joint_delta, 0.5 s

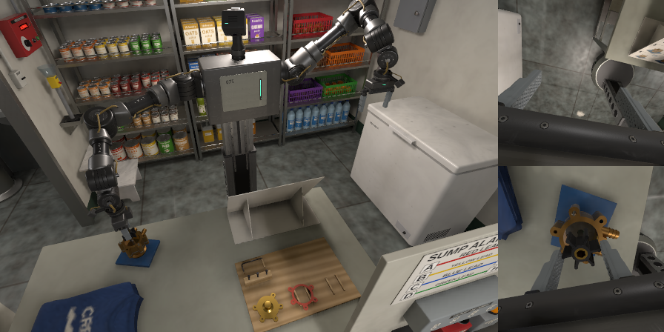R joints 86 65 -112 74 -65 5 2, 470 -597 157, 0 0 -100, -99 -15 0, 55. L joints -6 131 3 115 -66 35 126, 370 517 482, 0 0 -100, 0 -100 0, 110. Torso joints 940. Base. Camera 1251 -263 1023, -76 18 -63, 26 96 -4

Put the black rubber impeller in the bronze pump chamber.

R480492500489519500499490 B500500500
